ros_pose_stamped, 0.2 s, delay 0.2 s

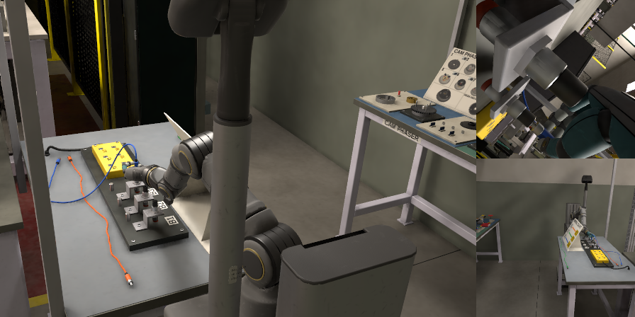R 732 92 1001, 95 -29 -12, 29 96 0, 8, tips 13 28 105, 18 48 105, 3 48 106. Base. Camera -624 437 1702, 80 -41 -43, -44 -90 5
pose: {position: {x: 0.7316, y: 0.0919, z: 1.0009}, orientation: {x: 0.112, y: 0.741, z: -0.098, w: 0.655}}
gripper: {position: 0.0077}
thumb: {thumb_x: 0.0127, thumb_y: 0.0275, thumb_z: 0.1047}
index: {index_x: 0.0180, index_y: 0.0477, index_z: 0.1051}
middle: {middle_x: 0.0031, middle_y: 0.0479, middle_z: 0.1056}
base: {forward: 0.0000, left: 0.0000, turn_left: 0.000}

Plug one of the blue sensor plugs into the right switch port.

pose: {position: {x: 0.7293, y: 0.0931, z: 1.0004}, orientation: {x: 0.112, y: 0.741, z: -0.098, w: 0.655}}
gripper: {position: 0.0000}
thumb: {thumb_x: 0.0136, thumb_y: 0.0385, thumb_z: 0.1017}
index: {index_x: 0.0176, index_y: 0.0412, index_z: 0.1026}
middle: {middle_x: 0.0034, middle_y: 0.0432, middle_z: 0.1037}
